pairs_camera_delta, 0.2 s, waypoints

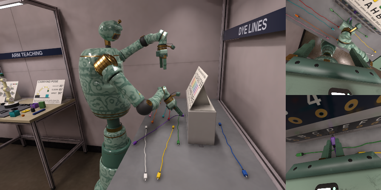R 274 135 1096, 65 75 8, -23 29 -93, 13. L 148 -206 1106, 8 96 28, 8 27 -96, 110. Base. Camera 528, -8 -96 -28

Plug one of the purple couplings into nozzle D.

R: position x=+7 y=+0 z=-2 grip=-13 | L: position x=+0 y=+0 z=+0 | base forward=+0 left=-1 turn_left=+0.0
